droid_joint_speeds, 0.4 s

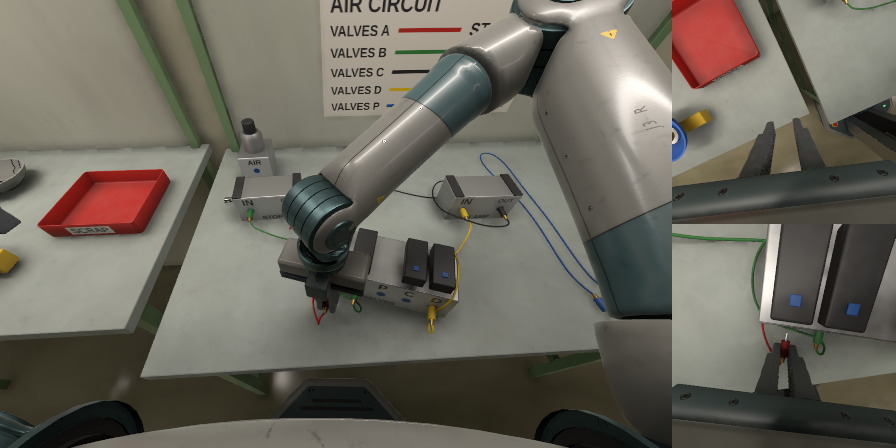R joints 108 5 -106 136 -88 67 -38, 318 23 846, -1 0 -100, -24 -97 0, 12. L joints 156 86 -121 126 -64 115 -149, 345 478 1057, 0 0 -100, -24 -97 0, 29. Torso joints 600. Base. Camera 130 4 1319, 63 1 -77, 2 -100 0

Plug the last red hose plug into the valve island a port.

[0.00, 0.01, 0.00, 0.00, 0.00, 0.00, -0.01, 1.00, 0.00, 0.00, 0.00, 0.00, 0.00, 0.00, 0.00, 0.77, 0.000, 0.000, 0.000, 0.000]
